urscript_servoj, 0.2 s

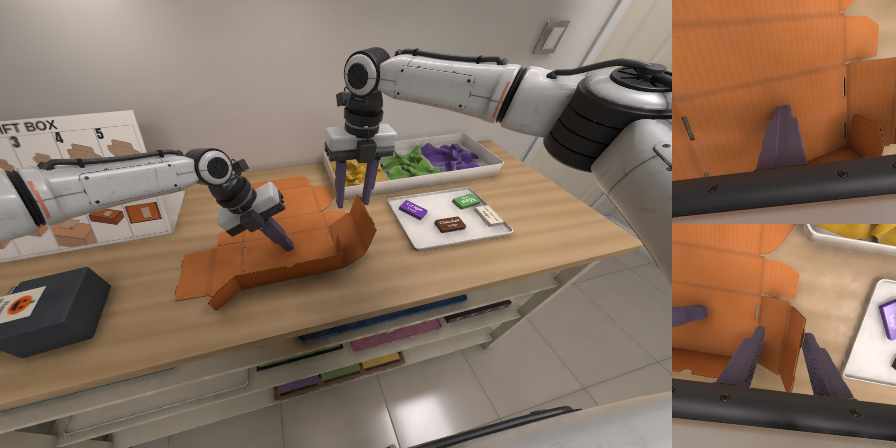R joints 99 24 -97 67 101 -88 40, 569 -151 965, 0 5 -100, 4 -100 -5, 52. L joints 92 19 -108 71 114 -56 45, 553 15 865, 2 -40 -92, 3 -92 40, 0. Torso joints 356. Base. Camera 146 -17 1327, 69 -15 -71, -22 -98 0
servoj([1.7209, 0.4258, -1.6993, 1.1757, 1.7601, -1.5328, 0.7034]) # right
rq_move(152) # right
servoj([1.5990, 0.3379, -1.8919, 1.2336, 1.9966, -0.9729, 0.7830]) # left
rq_move(255) # left
set_torso([0.356])
set_base([0.000, 0.000, 0.0000])

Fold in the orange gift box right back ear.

servoj([1.6768, 0.3149, -1.6975, 0.8749, 1.7811, -1.5271, 0.5143]) # right
servoj([1.5664, 0.3204, -1.9033, 1.2107, 1.9913, -0.9592, 0.7724]) # left
rq_move(254) # left
set_torso([0.354])
set_base([0.000, 0.000, -0.0004])
